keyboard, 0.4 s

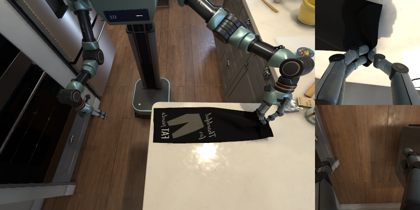R -458 757 345, 0 100 0, 100 0 -6, 126, tips 0 -75 146, 12 74 147, -12 74 147. L 420 609 233, -9 88 -46, 100 7 -7, 0, tips 0 9 146, 12 -5 147, -12 -9 146. Camera 1586, -8 88 47, 100 9 0

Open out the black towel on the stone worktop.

L> d1 f3 s1 l1
